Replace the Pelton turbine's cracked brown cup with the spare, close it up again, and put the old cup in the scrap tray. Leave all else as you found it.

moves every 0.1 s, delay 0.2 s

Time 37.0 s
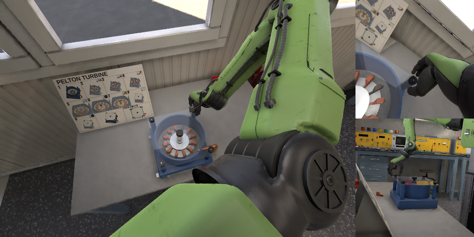C557 R520647358500600500473500596038t515520624i523572626m506573625r490540566e563533339 E463557

Rt500503500i500494500m500495500
Rt500504500i500494500m500495500
Ri500494500m500495500
Rt500504500i500494500m500495500
Rt500504500i500499499m500495500
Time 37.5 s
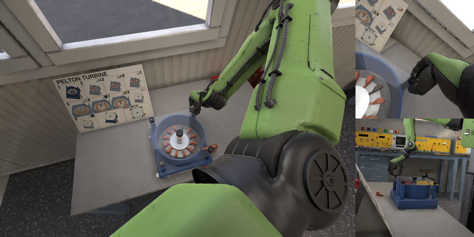C557 R520646358500600500472500596025t515525624i524564626m506565625r490540566e563533338 E463557

Rt500504500m500495500
Rt500499500m500497500
Rt501511497i499490498m500495497r500500499
Rt501520494i498486496m500491495r500500497
Rt502526491i498484495m500488494
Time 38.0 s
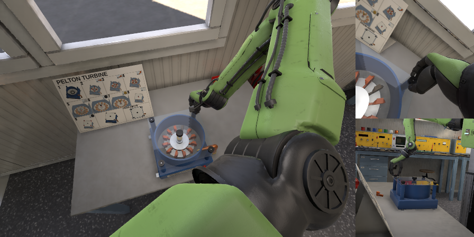C557 R520646358500600500472500596020t515528624i524563625m506562626r490540565e563533338 E463557

R500500499t502523492m500489495r500500497
Ri497486495r500500497
Rt502524491
Rt502522492m499489495r500500497
R500500499500499500500
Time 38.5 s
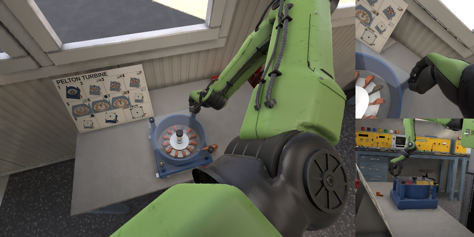C557 R520646358500600500473500596017t515529624i524561625m507561625r490540561e563533338 E463557

R499500500499496500500r500501497
R499500500498493499500t503525490i497484494m499487494
R500500500498490499500t503524491i498486495m499489495r500501498
R500500500498488499500t502523492r500501499
R500500500498487500500m500490495
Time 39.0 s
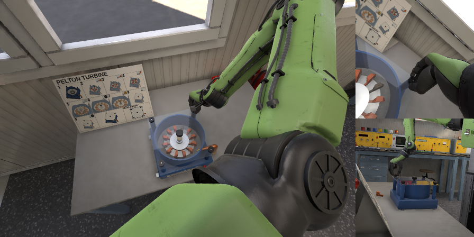C557 R520646358501600498464502593016t516529624i524561625m506560625r490541557e567534337 E463557

R500500499499486500500r499501499
R500500499500485500500t502524491
R500500499500484501500t502526491i496485495m500488495
R500500499500483502500t502529489i496483494m499487494
R500499499501482502500
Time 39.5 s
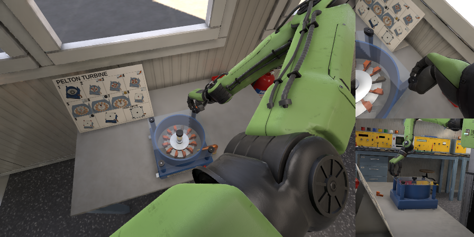C557 R520646358502600497441504581016t516529624i525561625m506560625r489543556e577537331 E463557

R500500499502482501500t503532486i497481492m499485492
R500500499502483500500t502527490i497483494m500488494
R500500499501483500500
R500500500500483499500i496484494
R500499499500483498500t503527489
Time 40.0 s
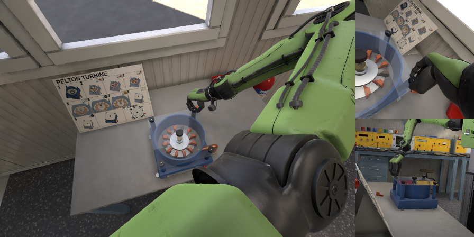C557 R520646357500600500418500558016t515530624i525561626m505560625r489543556e583540328 E463557

R500499499501483497500
R500500499501484497500t503530488i496482493m500486493
R500500499502486497500t503531486i496481492m500485492
R500500499502487497500
R500500499501488496500
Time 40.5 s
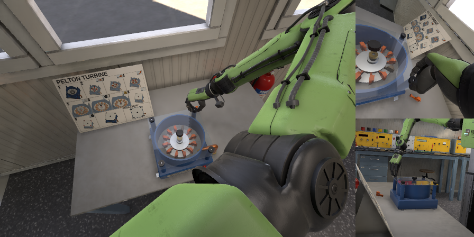C557 R520646357504600501406503533016t515530624i525561626m505560625r489543556e580537330 E463557

R500500499501489496500
R500500499501491497500
hold
R501500499500498499500
hold
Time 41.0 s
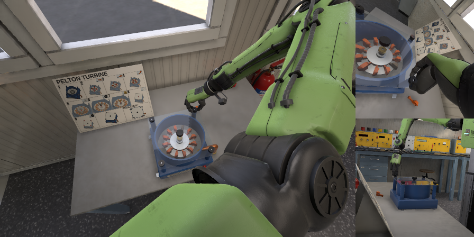C557 R520646357508600505401507515015t515530624i525560626m505561625r489543556e575535332 E463557

hold
Rt503524491i496485494m501488494
Rt501508498i498495499m500496499
Rt500499500i500501500m500501500
Rt500498500i501502500m499502500
Rt500497500i501503500m500503500
Rt500496500i500503500m500503500
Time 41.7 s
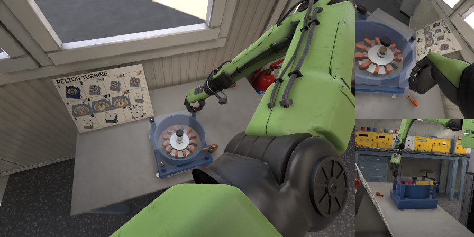C557 R520646357508600505401508513020t515529624i526563626m505563625r489543556e575534333 E463557

Rt500493500i500510499m501509500r500498504
Ri498508499m501509499r501497506
Ri498505500m501505500r501497507
Rr501499506
R500499500500501500500r500501504
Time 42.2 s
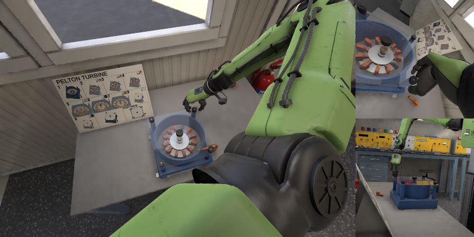C557 R520646357509600505401508514036t515522624i524573625m506573625r490540561e574534333 E463557

R500499500500504501500t500500501
R500499500499507503500
R500500501499510504500r500500501
R500500501499512504500
R500500501499513503500
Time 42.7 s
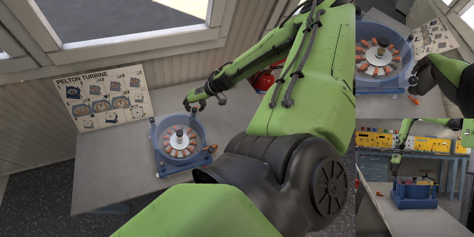C557 R520646357506600503403505523036t514521625i524572626m506573625r490541566e577536331 E463557

R501500500498514503500
R500500500499515503500
R500500500499516503500
R500500500500517502500
R500500499500517500500
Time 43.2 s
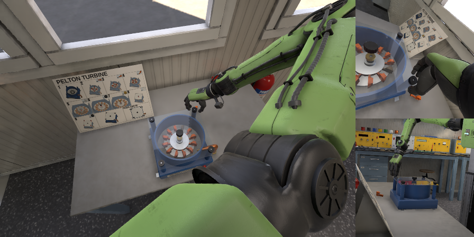C557 R520646357501600500411501545036t514521625i524572626m506573625r490540566e582539329 E463557

R500500499500517499500
R500499500499518499500
R499499501498518499500
R499500501498517499500
R499500500499516499500
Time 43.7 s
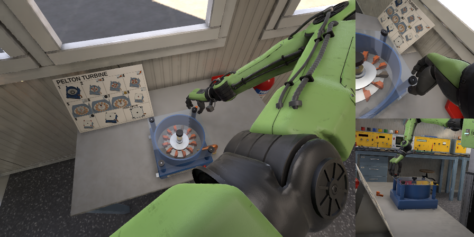C557 R520646357501600498432502573036t514521625i524572626m506573625r490540566e581539329 E463557

R500500500499516499500
R500500500500516499500
R499501499501515499500
R499501500502513500500
R500501500502512501500
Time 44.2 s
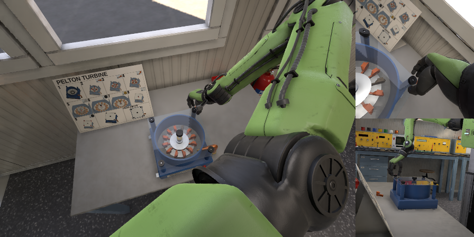C557 R520646358502600497456503590036t514521625i524572626m506573625r490540566e571534335 E463557

R500500499502511501500
R500500499502509501500
hold
hold
R500500500500500500500
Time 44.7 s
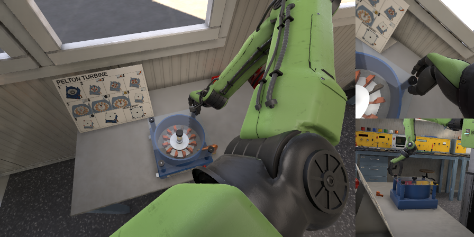C557 R520646358500600500472500596036t514521625i524572626m506573625r490540566e564533338 E463557

hold
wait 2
R500500499t501505500i500494500m501496500
Rt501506500m501495500
Rt500506500i500493500m500495500
Rt500505500i500493500m500495500
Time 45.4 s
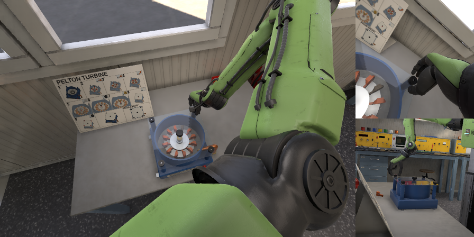C557 R520646358500600500472500596031t515524625i524569626m506570625r490540566e564533338 E463557

Rt500505500i500493500m500495500
Rt500505500i500498500m500495500
Rt500500499m500495500
R500500499500497500500t500508498i499493498m500497499
R500500499499493499500t501518494i498487496m499493496r500500497
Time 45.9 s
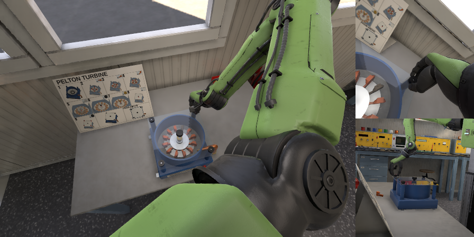C557 R520646358500600500472500596020t515529625i524564626m507564626r490540566e564533338 E463557

R500500499498491499500t502522493i498486496m499491496
R500499499498489499500r500500497
R500499499499488500500t502523492i497485495m500491496r500500497
R500499499499487500500t502525491i497484494m500489495r500500497
R500500499499486501500t503528489i497482493m500488494r500500497
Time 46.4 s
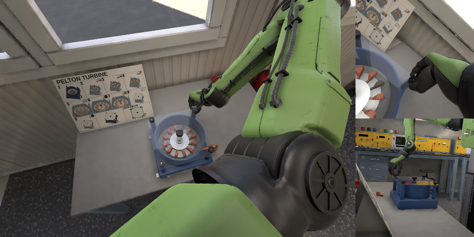C557 R520646357502600497459503591017t515531624i525563626m506563625r490540563e571535335 E463557

R500500499500485501500r500500497
R499499499501484501500
R499499499502484501500r500501497
R499499499502484501500
R499499500502483501500
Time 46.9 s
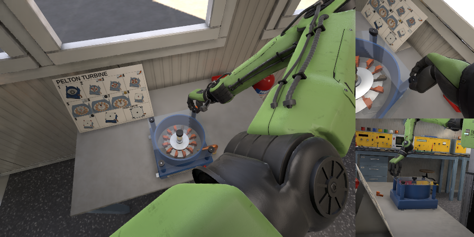C557 R520646357501600498436502577016t514531624i526562626m506563625r490540558e581539329 E463557

R499499500501483501500r500501499
R499499500501483501500t504521493i496487496m499492497
R499499500500484500500t504520493i496488496r500502499
R499499500500484500500
R499499499500484499500t504523492i497485495m500491496
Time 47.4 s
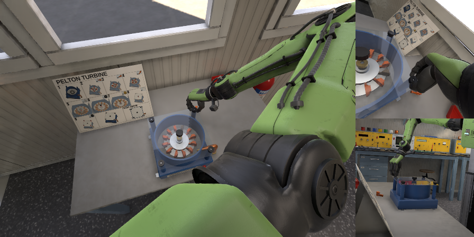C557 R520646357500600500416499554017t514531624i525562626m506563625r490542556e584540327 E463557

R499498499501485498500
R499498499502486497500t503524491i497484494m500490495
R499498498502487497500
R498498498501487497500t503526490i497483494m500489495
R499498499501488497500t504528489i497482493m500488495
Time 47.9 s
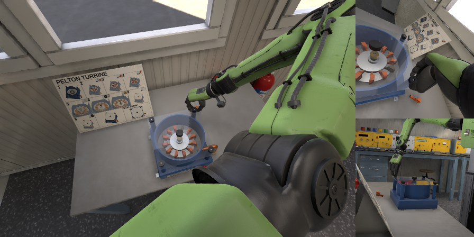C557 R520646356503600502404502529017t515531624i524562626m505563625r490544555e580537330 E463557

R499498499501490497500
R499498498501492498500
hold
hold
R499498499t503521493i497487496m500491496
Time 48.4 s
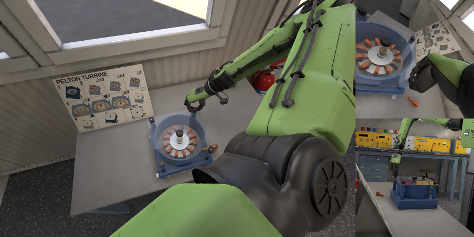C557 R521646356506600504401506511016t515531624i525562626m505563625r490544555e576535332 E463557

Rt501507498i499495499m500497499
Rt500499500i500501500m500501500
Rt500498500i500502500m500502500
Rt500497500i500503500m500503500
Rt500496500i500504500m500503500
Rt501492499i500509499m500509499r500498504
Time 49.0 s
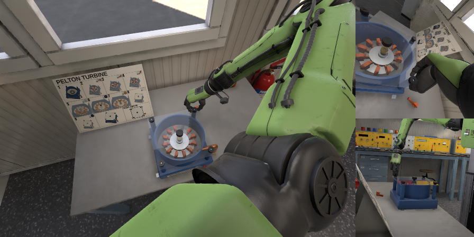C557 R520645356506600505401506511021t514529625i525564626m505565626r490544555e575535332 E463557

Rt501494500i499507499m501507500r500497506
Ri499504499m501503500r500498507
Rr500499506
Rr500500504
R501500500499503502500r500500503
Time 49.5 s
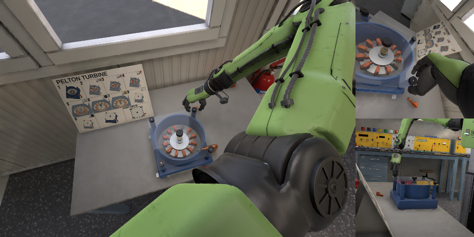C557 R520645356506600504401506511037t515521625i524573625m506573626r490541562e575535332 E463557

R501499500498507504500
R501500500498510504500t500501500
R501500500498512503500
R500501501498514503500
R500501501498515503500
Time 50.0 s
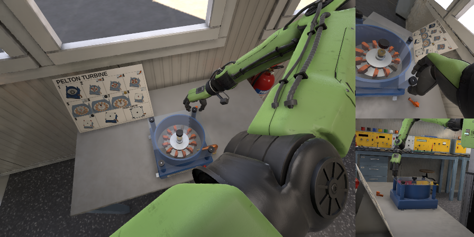C557 R520645356502600502402502522036t515521625i524572625m506572625r490541566e580537330 E463557

R500501500498516503500
R499501500499516502500
R499501499502517500500
R499500499505518498500
R500499499503518498500
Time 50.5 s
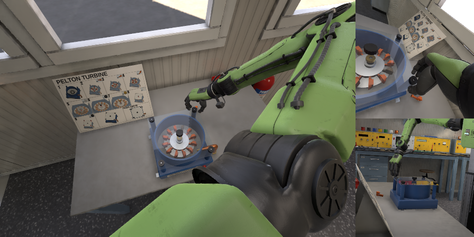C557 R520646357498600499412499548036t515522625i524572625m506572625r490541566e585541326 E463557

R500499500499518499500
R500500500496518500500
R500500500496518500500
R500500500497517499500
R500500500498516498500
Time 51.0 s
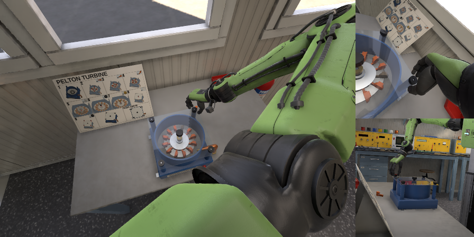C557 R520646357500600499433500575036t515522625i524572625m506572625r490541566e582539328 E463557

R499500500499516498500
R499500500501515499500
R499500500501514500500
R500500499502512500500
R500500499502511501500
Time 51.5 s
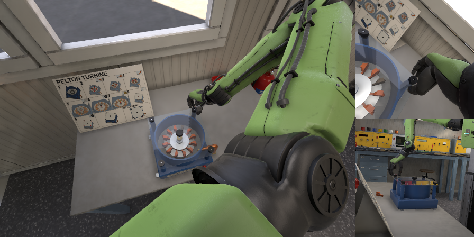C557 R520646357501600498458503591036t515522625i524572625m506572625r490541566e571534335 E463557

R500501499502509501500
R500501500501506500500
R500501500500502500500
hold
hold
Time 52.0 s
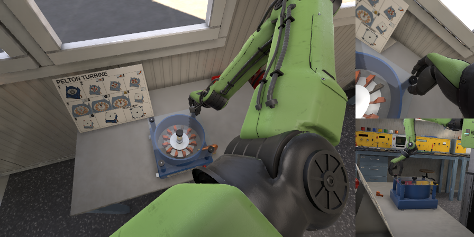C557 R520646357500600500473500596036t515522625i524572625m506572625r490541566e564533338 E463557

R500499500
R499499500t500505500i500496500m500495500
Ri500495500
Rt500505500m500494500
R500500500t500505500i500495500m500494500
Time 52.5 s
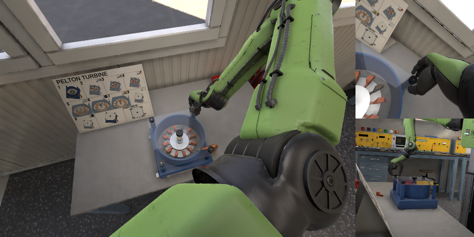C557 R520646357499600500472500596031t515524625i524570625m506569626r490541566e564533338 E463557

Rt500505500i500495500m500494500
Rt500505500i500495500m500500499
R500500500500499500500t499500500i500495500
R500500500499496499500t500505498i500498499m500495498
R499499500499492499500t501513496i499495498m500490498r500500498
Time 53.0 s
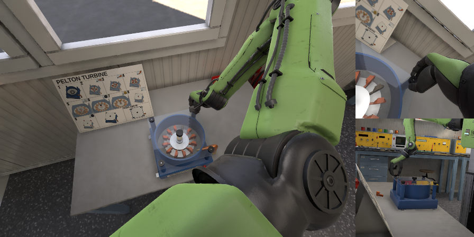C557 R520646357499600500472500596021t515529625i524564626m506565626r490541566e564533338 E463557

R499499500498489499500t501514496m500492498r500500497
R500499500498487499500t501515495i499494498m499492497
R500499500498486500500t500516495r500500497
R500499500499485500500r500500497
R500499500500484501500
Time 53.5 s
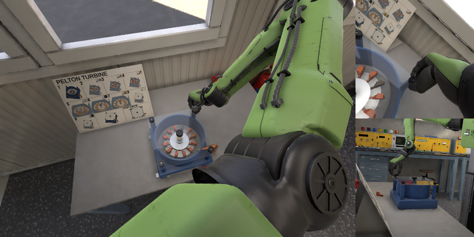C557 R520646357502600497456503590018t516530624i524563625m506563625r490541563e572535334 E463557

R500499500500483501500r500500497
R500499500501483501500
R499499500502482501500t499516495i499493498m500492497r500501497
R499500499503482502500t499518494i498492497m500491496
R499500500502481501500t499516495i498493498m500492497r500501498
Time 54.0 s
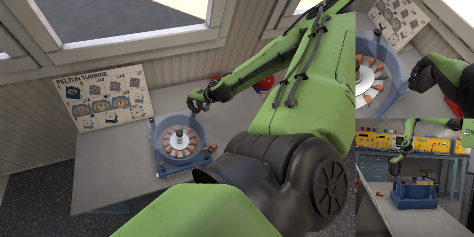C557 R520646357501600498431502573018t516530624i524564625m506563625r490541559e582539328 E463557

R499499500501481500500t499515495r500501499
R499499501500481500500t500515496
R499499500500482499500t500517495m500491497r500501499
R500498500500483498500t500520494i499492498m500490496
R500498500501484497500t500522492i499491497m500489495
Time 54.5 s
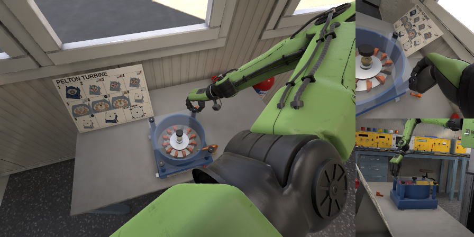C557 R520646357500600500411500545018t516530624i523563625m506563625r490542556e583539328 E463557

R499498499502485496500t500521493
R498498499502486496500i499490497
R499498500501487497500
R499498500501488497500
R499498500501490498500
